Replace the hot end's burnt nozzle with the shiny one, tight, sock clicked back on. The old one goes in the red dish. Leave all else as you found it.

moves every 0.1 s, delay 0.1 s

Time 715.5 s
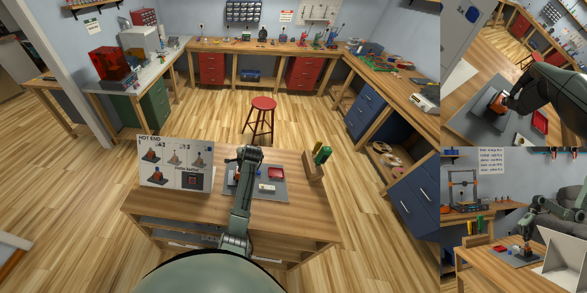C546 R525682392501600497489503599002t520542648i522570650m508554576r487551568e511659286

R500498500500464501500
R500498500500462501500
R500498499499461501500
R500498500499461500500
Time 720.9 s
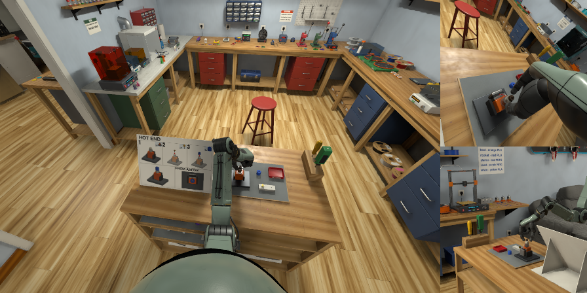C546 R526682391497600499586503550012t520534648i521577650m508552589r487548579e499657292

Rt500502501i500498501m500500501r500500501
Rt500504500i501496500
Ri501495500
Rt500505500i501495500
Rt500504500i500497500
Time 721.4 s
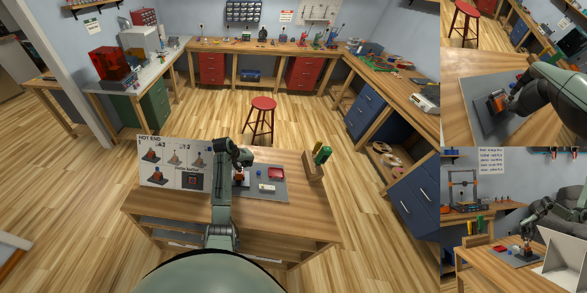C546 R526682391497600499586503550007t520537649i521573650m508552590r487548580e499657291

Rt500504500i499500500
Rt500501499i500496499m500500499r500500499
Rt500505498i501492497m500500497r500500497
Rt501508497i502488496m500500496r500500496
Rm500500496
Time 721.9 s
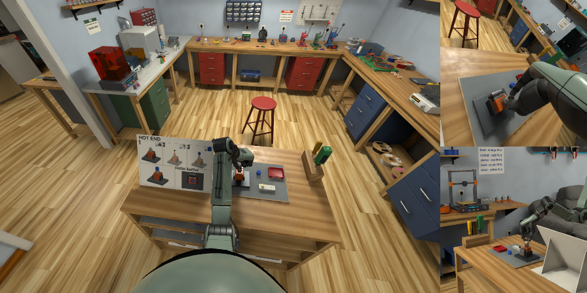C546 R526682391497600499586503550002t520541648i521571650m508553587r487548577e499657291

Rt501509497m500500496r500500496
R499499500500499500500i502489496m500500496
R500500500500492500500m500500496r500500497
R500500500500483500500m500500496r500501497
